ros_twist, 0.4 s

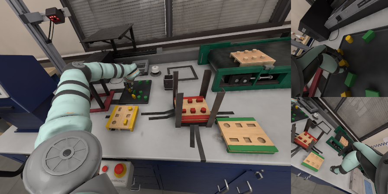R 493 -56 422, 0 0 -100, 86 50 0, 26, tips 13 13 104, 13 66 105, 5 36 62. L 495 651 27, 0 0 -100, 2 -100 0, 18, tips 13 -23 104, 20 -53 105, 5 -54 105. Base. Head 46 33. Camera 170 66 498, 46 60 -66, 70 -70 -15

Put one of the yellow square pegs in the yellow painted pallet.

right_twist: {linear: {x: 0.000, y: 0.000, z: 0.000}, angular: {x: 0.00, y: 0.00, z: 0.00}}
right_gripper: {position: 0.026}
right_thumb: {thumb_x: 0.000, thumb_y: 0.000, thumb_z: 0.000}
right_index: {index_x: 0.000, index_y: 0.000, index_z: 0.000}
right_middle: {middle_x: 0.000, middle_y: 0.000, middle_z: 0.000}
left_twist: {linear: {x: 0.001, y: 0.000, z: 0.015}, angular: {x: 0.00, y: 0.00, z: 0.00}}
left_gripper: {position: 0.000}
left_thumb: {thumb_x: 0.002, thumb_y: -0.023, thumb_z: -0.009}
left_index: {index_x: -0.002, index_y: 0.014, index_z: -0.005}
left_middle: {middle_x: 0.000, middle_y: 0.009, middle_z: -0.007}
cmd_vel: {linear: {x: 0.000, y: 0.000}, angular: {z: 0.000}}
head: {pan: 0.00, tilt: 0.00}
